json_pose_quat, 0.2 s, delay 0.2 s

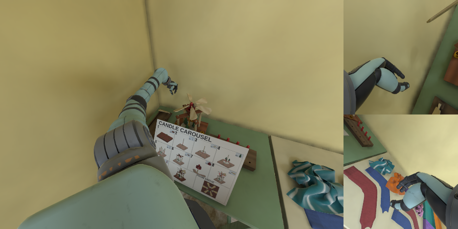R 483 -416 334, 9 -3 -100, 80 59 5, 32, tips 13 17 104, 20 61 105, 6 62 105. L 416 734 215, 2 7 -100, -97 -23 -4, 5, tips 13 -26 104, 13 -52 105, 6 -36 62. Base. Head 61 41. Camera 53 74 678, 34 66 -67, 87 -48 -4
{"right": {"position": [0.483, -0.416, 0.334], "rotation": [0.045, 0.451, 0.891, 0.008], "gripper": 0.032, "thumb": [0.013, 0.017, 0.104], "index": [0.020, 0.061, 0.105], "middle": [0.006, 0.062, 0.105]}, "left": {"position": [0.416, 0.734, 0.215], "rotation": [0.033, -0.785, 0.619, 0.013], "gripper": 0.005, "thumb": [0.013, -0.026, 0.104], "index": [0.013, -0.052, 0.105], "middle": [0.006, -0.036, 0.062]}, "base": [0.000, 0.000, 0.000], "head": [1.066, 0.718]}

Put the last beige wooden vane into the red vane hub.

{"right": {"position": [0.482, -0.416, 0.334]}, "left": {"position": [0.380, 0.750, 0.125], "rotation": [0.008, -0.868, 0.496, 0.008], "thumb": [0.013, -0.027, 0.104], "index": [0.014, -0.052, 0.105]}}
